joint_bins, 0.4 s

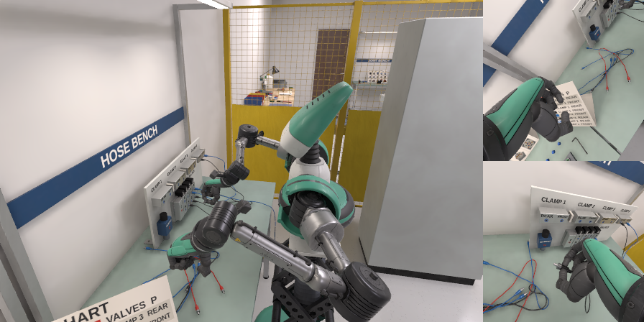R joints 104 20 -94 121 58 -104 141, 414 22 268, 26 21 -94, 79 -61 8, 0, tips 18 36 106, 19 56 108, 7 45 63, -10 42 56, -22 41 51. L joints 103 115 -69 111 114 -87 -24, 290 482 381, 0 0 -100, -91 42 0, 10, tips 17 -29 107, 18 -65 108, 6 -44 74, -10 -40 66, -21 -39 60. Torso joints 341. Base. Camera 77 950 886, 18 -90 -40, -98 -20 -1

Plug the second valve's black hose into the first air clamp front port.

130 127 118 88 137 115 172 0 128 128 128 128 128 128 128 128 128 128 128 128 128 128 128 128 128 128 128 128 128 128 26 128 128 128 128 128 128 128 128 128 128 128 128 128 128 128 128 128 128 128
